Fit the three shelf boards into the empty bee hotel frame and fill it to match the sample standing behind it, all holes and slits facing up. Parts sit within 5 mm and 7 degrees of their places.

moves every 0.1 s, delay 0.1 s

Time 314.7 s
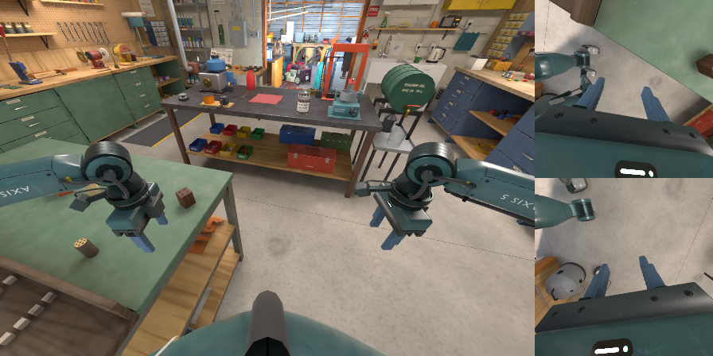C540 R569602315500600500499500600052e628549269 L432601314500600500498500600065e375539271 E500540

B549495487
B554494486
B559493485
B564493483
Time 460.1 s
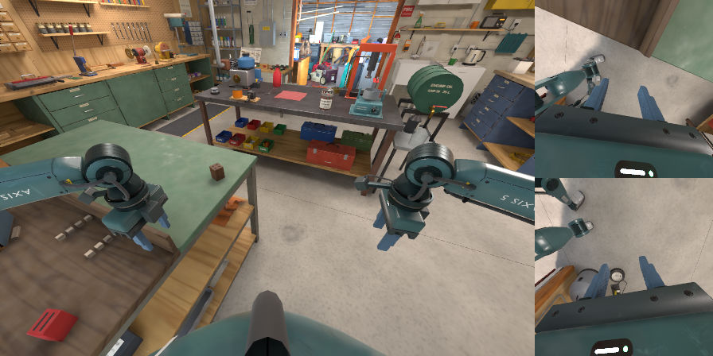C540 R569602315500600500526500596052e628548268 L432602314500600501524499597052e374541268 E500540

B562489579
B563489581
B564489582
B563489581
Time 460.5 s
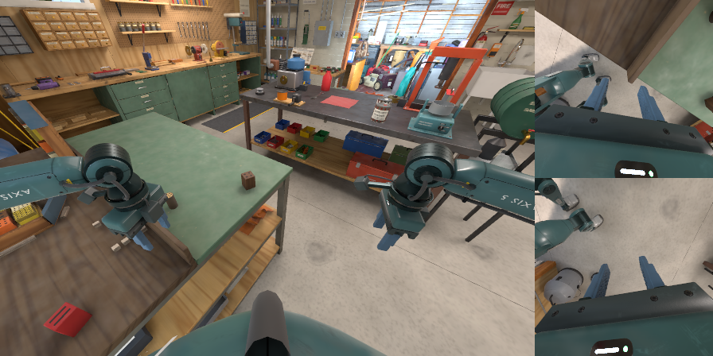C540 R569602315500600500526500596052e627548268 L432602314500600501524500597052e374541268 E500540

B560489577
B557489574
B553490568
B547491560
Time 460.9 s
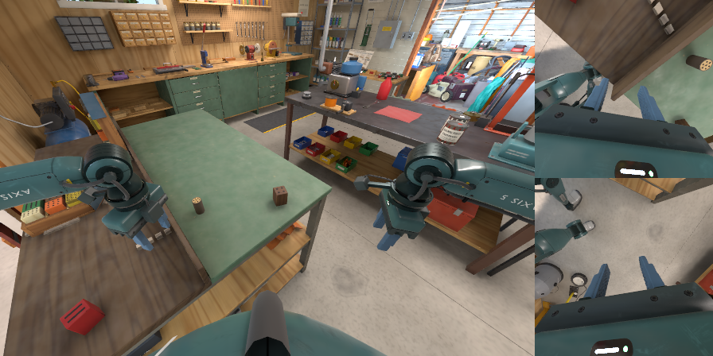C540 R569602314500600500526500596052e627548267 L432602314500600500524500597052e374541267 E500540

B541492552
B532493542
B524494533
B516496522
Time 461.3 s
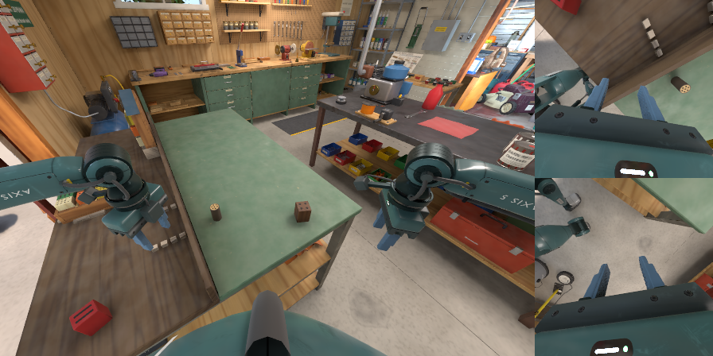C540 R569602314500600500526500596052e628548267 L432602314500600500525500597052e374541267 E500540

B508498510
hold
hold
hold
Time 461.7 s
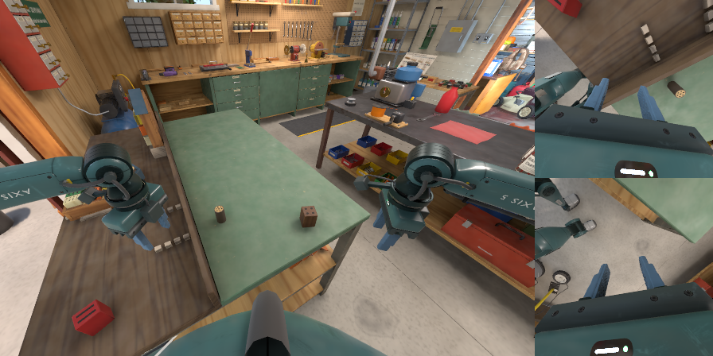C540 R569602315500600500526500596052e628548268 L432602314500600500524500597052e374541268 E500540

hold
hold
hold
R492504511500497500512 L506504512500498500503
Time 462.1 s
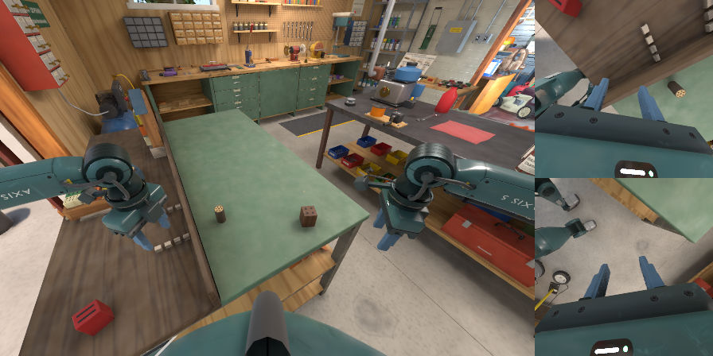C540 R569602315500600500526500596052e628548267 L432602314500600500524500597052e374541267 E500540

R483508524500495500500 L513508525500495500500
R475512534500493500500 L518511536500493500496
R472513538500491500500 L520513541500492500500
R471513540500490500500 L522513543500492500500
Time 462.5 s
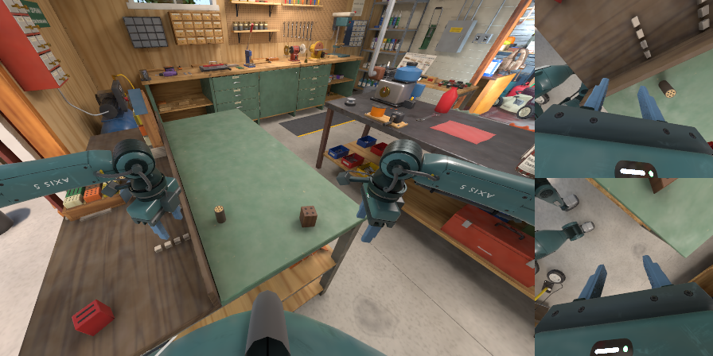C540 R560607327500600500517500599064e619552280 L438606327500600500516500599050e382543280 E500540

R470513542500491500500 L523513545500492500500
R470513542501491500500 L523513544501492500500
R470513540501491500500 L522513544501492499500
R470513540501490500500 L522513544501491499500
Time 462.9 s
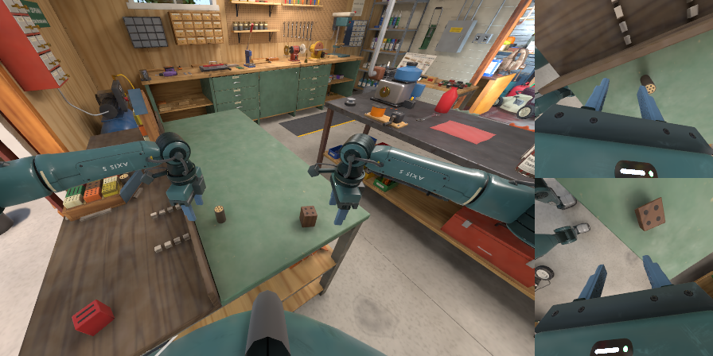C540 R548612344500600500504500600064e604556294 L448612346500600500504500600050e396546294 E500540

R472514539501490500500 L521515542501491500500e539507525
R477519533501492500500 L518518535501493500500e536506521
R484523523501495500500 L512522525500496500500e529510514
R492526512 L507525514501498500500
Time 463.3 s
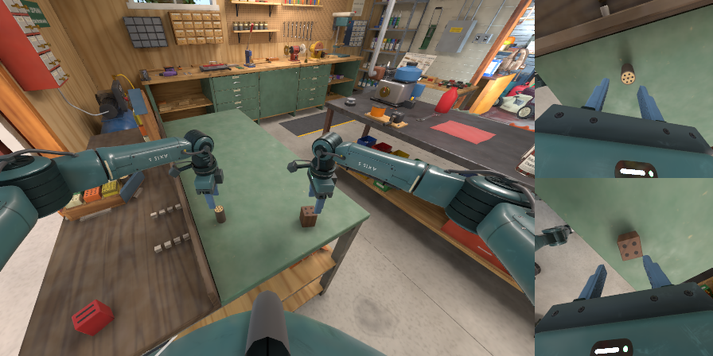C540 R538620357501600500492500600064e588559302 L455619361500600499494501600050e411549303 E500540

R497525505 L503525506501499500500
R500517501 L500516502
R500506501
hold
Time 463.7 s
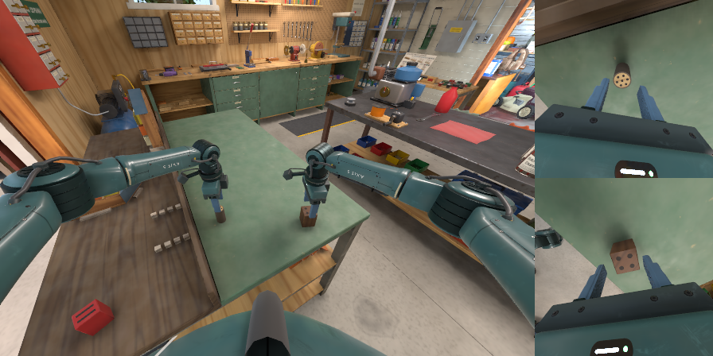C540 R537627358501600500492500600064e586562303 L455626362500600500493500600050e414553303 E500540

hold
hold
R501505501 L498504498500501500500
R502510502499499501500 L497508497500502500500
R502516502 L497512497
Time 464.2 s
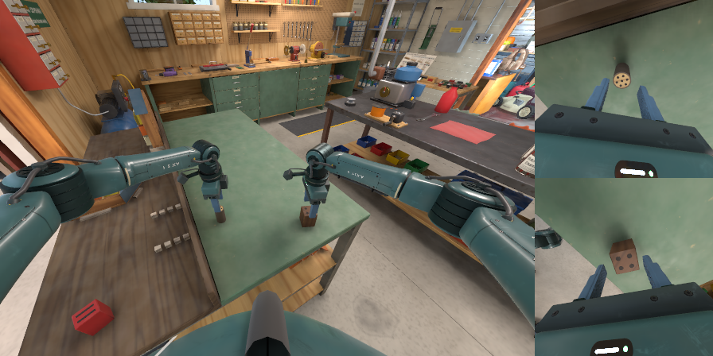C540 R537628359500600501492500600064e586563303 L455627362500600500494500600050e413554303 E500540

R501517501 L498512498
R500515500 L499511499
R500510500 L500508500
R500505500 L501505500
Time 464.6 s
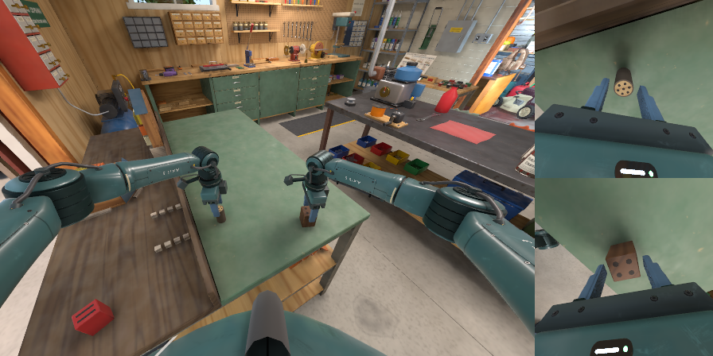C540 R538635359500600500491500600064e584565302 L454632361500600500495500600050e413556303 E500540

R500502500
hold
R500500500500500500460 L500500500500500500460
R500500500500500500460 L500500500500500500460
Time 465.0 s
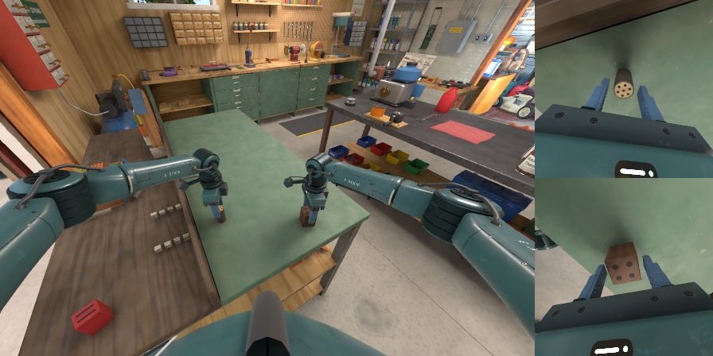C540 R538636359500600500491500600063e584565302 L454633361500600500495500600050e414556303 E500540

R500500500500500500460 L500500500500500500460
R500500500500500500460 L500500500500500500462
R500500500500500500490
R500500500500500500490
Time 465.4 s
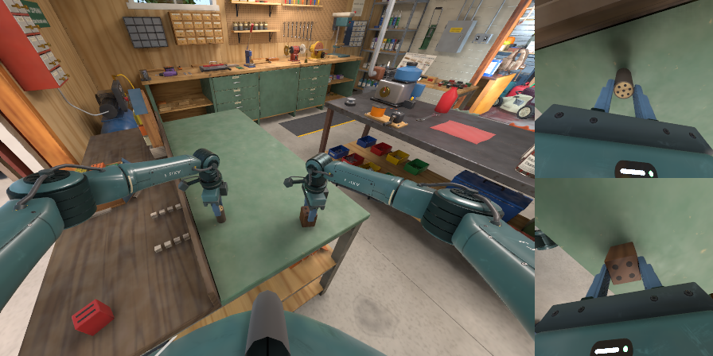C540 R538636359500600500491500600047e584565302 L454633361500600500495500600033e414556303 E500540

R500500500500500500490
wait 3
R500498500 L500499500
R500492500 L500493500
R500484500 L499484500
R500473500 L500474500
R500465500 L500467500
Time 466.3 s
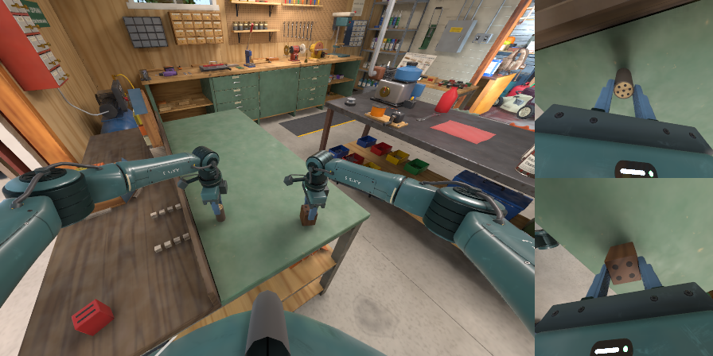C540 R538631359500600500491500600047e586563302 L454629361500600500495500600033e412553302 E500540

R501459500 L500460500
R501458498 L499459498
R505460491 L496461492
R512464483 L492465484
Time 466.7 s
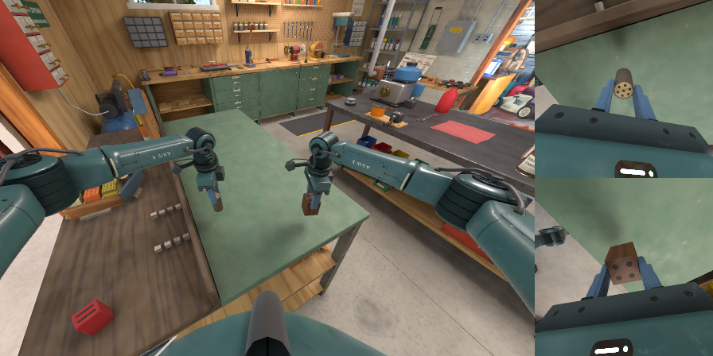C540 R538614359500600500491500600047e590555303 L454612361500600500495500600033e408546302 E500540

R520476472 L486476472
R527487463500500500500 L481487461
R530494458 L478495455
R530495457 L477498454
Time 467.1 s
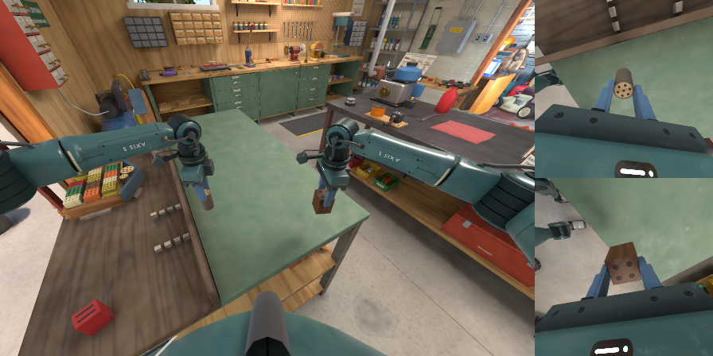C540 R547605346500600501491499600047e605553294 L448603348500600501495499600033e394542293 E500540

R530496457 L477499454
R531496457 L477499454e468494466
R530496457 L478498455e472496465
R529497458 L479498456e474497464
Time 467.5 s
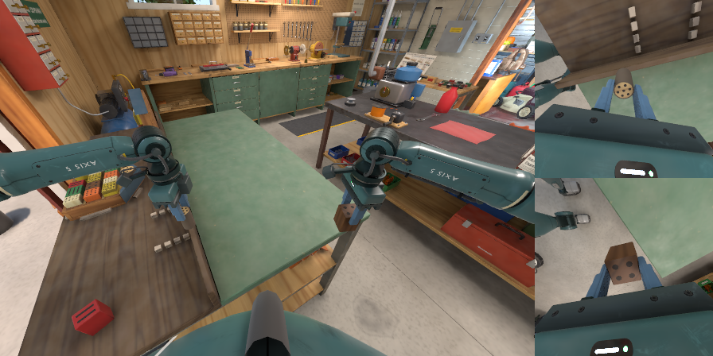C540 R560603328499600501491499600047e620551279 L439603329501600501495499600033e381541278 E500540

R524497465 L482499463e480500468
R518498475 L486500473
R510499486 L492500486
L497500495
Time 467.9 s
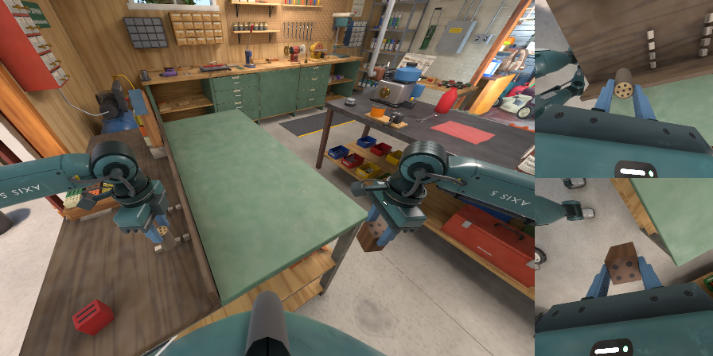C540 R569602315499600500491500600047e628549267 L432602315501600500495500600033e374541267 E500540

hold
hold
hold
B499501505
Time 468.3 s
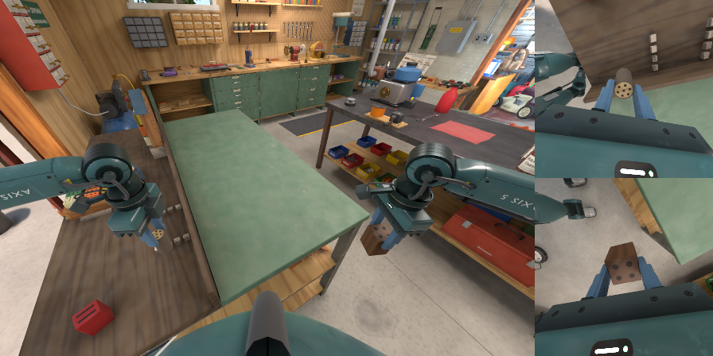C540 R569602315499600500491500600047e628549267 L432602314500600500495500600033e374541267 E500540

B497504513
B495507523
B493509533
B491511542
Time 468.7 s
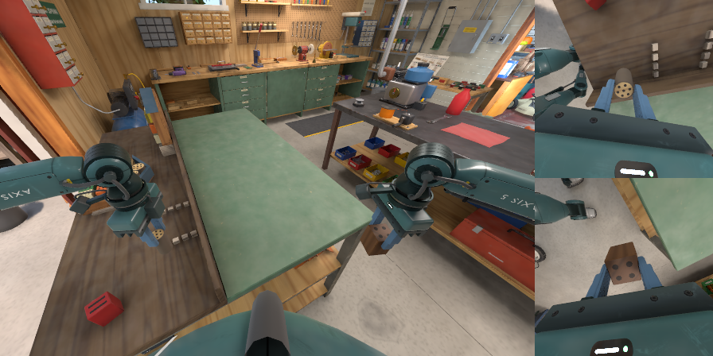C540 R569602315499600500491500600047e628549267 L432602314500600500495500600033e374541267 E500540

B489513550
B487515557
B485516565
B484518570
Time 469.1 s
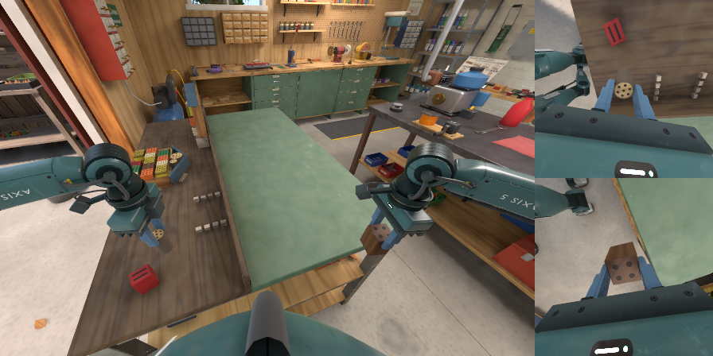C540 R569602315499600500491500600047e628549267 L432602314501600500495500600033e374541267 E500540

B483519575
B482520579
B481521583
B481521584
